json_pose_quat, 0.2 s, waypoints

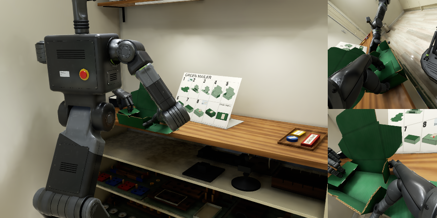R 390 -129 848, 18 79 -59, 97 -22 0, 96, tips 15 -36 106, 21 130 106, 4 130 108, -12 131 104, -31 125 83. L 428 54 894, 4 -19 -98, 28 95 -17, 46, tips 15 -16 124, 23 -76 125, 6 -77 125, -10 -40 65, -21 -40 58. Base. Camera -1172 -860 1367, 89 37 -25, 38 -93 -3
{"right": {"position": [0.390, -0.129, 0.848], "rotation": [0.283, -0.698, -0.555, -0.354], "gripper": 0.096, "thumb": [0.015, -0.036, 0.106], "index": [0.021, 0.130, 0.106], "middle": [0.004, 0.130, 0.108], "ring": [-0.012, 0.131, 0.104], "little": [-0.031, 0.125, 0.083]}, "left": {"position": [0.428, 0.054, 0.894], "rotation": [0.031, 0.137, 0.986, -0.091], "gripper": 0.046, "thumb": [0.015, -0.016, 0.124], "index": [0.023, -0.076, 0.125], "middle": [0.006, -0.077, 0.125], "ring": [-0.010, -0.040, 0.065], "little": [-0.021, -0.040, 0.058]}, "base": [0.000, 0.000, 0.000]}

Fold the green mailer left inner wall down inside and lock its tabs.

{"right": {"position": [0.384, -0.128, 0.846], "rotation": [0.281, -0.701, -0.550, -0.356], "thumb": [0.015, -0.037, 0.106], "index": [0.021, 0.131, 0.106], "middle": [0.004, 0.131, 0.109], "little": [-0.030, 0.125, 0.084]}, "left": {"gripper": 0.045, "thumb": [0.015, -0.017, 0.124], "middle": [0.006, -0.076, 0.125], "ring": [-0.010, -0.040, 0.064]}}
